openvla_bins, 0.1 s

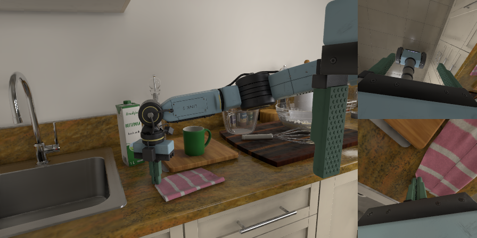R -68 184 693, 6 98 21, 95 1 -31, 2. L 146 47 136, 6 97 22, -36 -19 91, 110. Camera 343, -6 -97 -22

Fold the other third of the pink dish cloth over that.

133 122 125 128 128 128 0 128 128 128 128 128 128 255
